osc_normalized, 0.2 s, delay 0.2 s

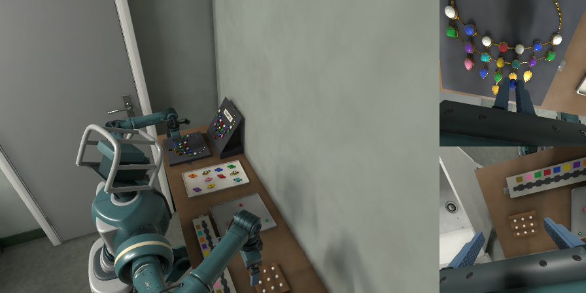R 353 -326 237, 0 0 -100, 0 100 0, 110. L 289 563 65, 1 -1 -100, 0 -100 1, 13. Base. Camera 157 -792 1124, 21 75 -63, 95 -31 -5

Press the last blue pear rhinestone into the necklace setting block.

[0.000, 0.000, 0.000, 0.000, 0.000, 0.000, -1.00, -0.001, 0.002, -0.037, 0.000, 0.000, 0.000, 1.00, 0.000, 0.000, 0.000]
